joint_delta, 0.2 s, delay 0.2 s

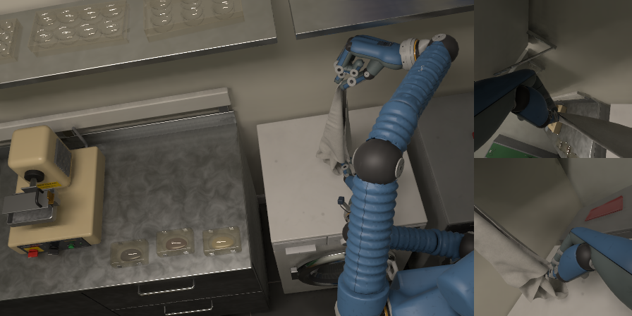R joints 35 -12 107 91 -46 106 -30, 650 188 145, 87 32 -37, 35 -94 0, 0, tips 26 67 199, 30 90 201, 11 72 101, -19 69 90. L joints 146 -6 37 71 -79 -100 76, 718 214 584, -10 60 -80, -69 -62 -38, 0, tips 26 -60 199, 31 -84 201, 11 -72 101, -18 -69 90. Torso joints 321. Camera -227 442 1847, 50 8 -86, -9 -99 -14

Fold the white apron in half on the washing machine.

R508585513672586489362500t501511496i502488496m500500500r500500500 L584589524693468602559501t501490497i501509497m500500500r500500500
